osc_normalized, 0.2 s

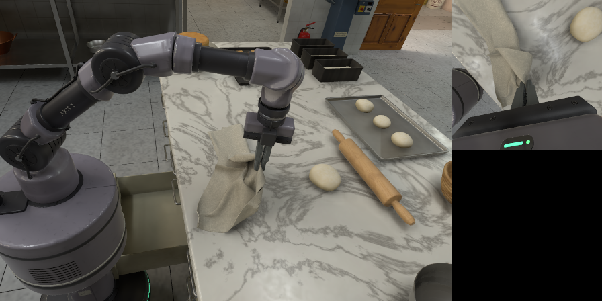R -128 -550 1017, 0 0 -100, -35 -94 0, 4. Camera -628 -283 1533, 72 -24 -65, -25 -97 9

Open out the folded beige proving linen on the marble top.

[-0.009, -0.025, 0.006, -0.018, 0.005, -0.008, 0.89]
